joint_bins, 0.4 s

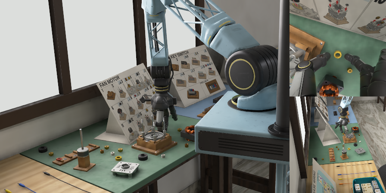R joints 23 52 -22 108 39 28 9, 542 -401 828, 0 0 -100, 16 -99 0, 42, tips 0 -34 176, 30 125 157, 0 31 178, -30 123 159. Torso joints 579. Base. Camera -184 1257 1524, 42 -86 -29, -90 -42 -6

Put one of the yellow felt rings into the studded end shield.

128 130 129 127 128 127 128 63 128 130 128 128 128 128 128 125 128 128 128 128 128 128 128 128
